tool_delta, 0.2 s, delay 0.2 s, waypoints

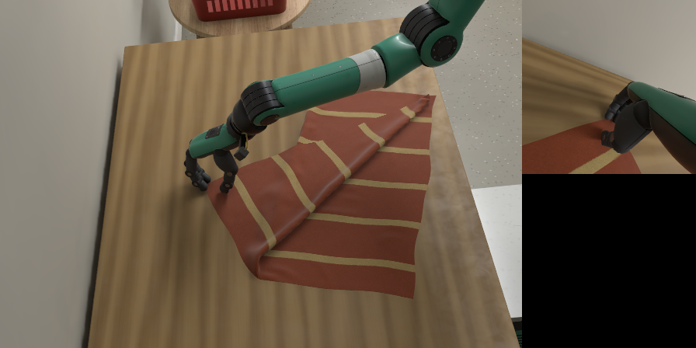R -224 1284 1316, -1 100 -1, -93 0 37, 28, tips 22 37 152, 30 84 154, 6 87 154. Camera 1304, -7 69 72, 100 10 0

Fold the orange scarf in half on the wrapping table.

R500493502501500498489t500506499i500493499m500494500
